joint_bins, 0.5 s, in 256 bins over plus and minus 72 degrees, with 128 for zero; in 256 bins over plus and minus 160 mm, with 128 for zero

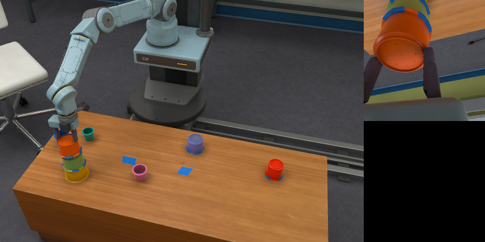R joints 21 72 22 51 -37 66 -22, 752 -133 588, 8 8 -99, 0 100 8, 62. Torso joints 307. Base. Camera 1645 521 1582, -73 -19 -66, -26 97 0

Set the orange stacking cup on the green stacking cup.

120 134 121 112 122 145 124 206 128 128 128 128
